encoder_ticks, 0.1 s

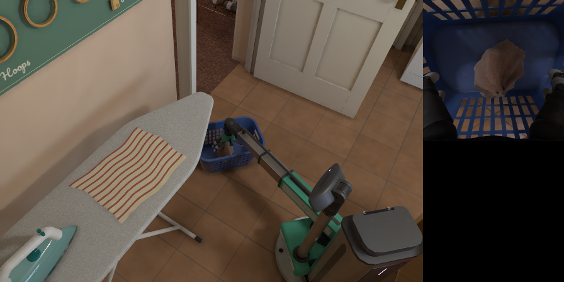R joints -26 163 191 0 -90 -67, 804 360 111, 1 0 -100, -5 100 0, 126, tips 18 -96 132, 18 96 132, -18 96 133, -18 -96 133. Torso joints 27. Camera -599 818 2054, 60 -15 -79, -20 -98 3
1757,163,191,2046,1027,1280,126,18,-96,132,18,96,132,-18,96,133,-18,-96,133,27

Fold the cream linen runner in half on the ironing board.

1757,163,191,2046,1027,1280,126,18,-96,132,18,97,132,-18,96,133,-18,-96,132,32
